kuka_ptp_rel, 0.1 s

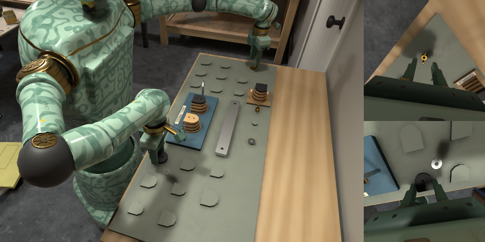R joints 117 53 -113 134 -118 90 -127, 380 -203 31, 0 1 -100, 0 -100 -1, 41. L joints 97 50 -82 70 124 -115 89, 599 391 62, 0 0 -100, 52 -85 0, 37. Torso joints 241. Base. Camera 613 -673 686, -22 68 -70, 95 31 0

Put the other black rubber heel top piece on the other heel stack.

R: PTP_REL {A1 0.85, A2 0.03, A3 0.59, A4 0.11, A5 0.93, A6 0.76, A7 -0.43}
R: GRIP(32.9)
